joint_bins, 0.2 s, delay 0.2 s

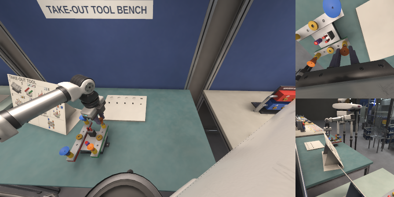R joints -62 106 90 120 76 83 76, 654 10 149, 0 1 -100, 73 -69 -1, 25. Torso joints 683. Base. Camera 242 -40 628, 62 -35 -70, -49 -87 0

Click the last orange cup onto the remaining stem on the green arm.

129 126 132 128 131 126 128 1 128 128 128 128
